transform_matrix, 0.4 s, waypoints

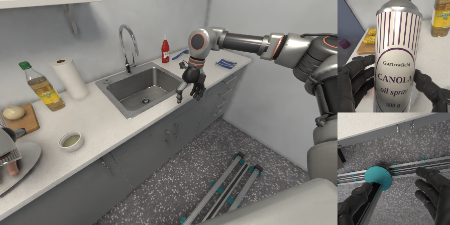R 560 -233 307, -5 13 -99, 30 -94 -14, 75, tips 0 -47 145, 23 45 147, 0 46 147, -23 46 147. L 523 458 315, 62 60 -50, 52 -79 -31, 59, tips 0 39 145, 23 -38 146, 0 -37 146, -23 -37 146. Base. Camera 129 -21 683, 68 -19 -71, -27 -96 0
right matrix: 0.952 0.303 -0.047 0.560 0.307 -0.943 0.129 -0.233 -0.005 -0.137 -0.991 0.307; gripper: 0.075; thumb: 0.000 -0.047 0.145; index: 0.023 0.045 0.147; middle: 0.000 0.046 0.147; ring: -0.023 0.046 0.147
left matrix: 0.587 0.523 0.618 0.523 0.072 -0.795 0.603 0.458 0.806 -0.309 -0.504 0.315; gripper: 0.059; thumb: 0.000 0.039 0.145; index: 0.023 -0.038 0.146; middle: 0.000 -0.037 0.146; ring: -0.023 -0.037 0.146
base: 0.000 0.000 0.000

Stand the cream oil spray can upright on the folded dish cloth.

right matrix: 0.952 0.303 -0.047 0.560 0.307 -0.943 0.130 -0.233 -0.005 -0.139 -0.990 0.307
left matrix: 0.586 0.523 0.618 0.522 0.072 -0.794 0.604 0.457 0.807 -0.310 -0.503 0.316; gripper: 0.045; thumb: 0.000 0.014 0.139; index: 0.023 -0.024 0.144; middle: 0.000 -0.024 0.145; ring: -0.023 -0.023 0.144
base: 0.031 -0.063 -0.019
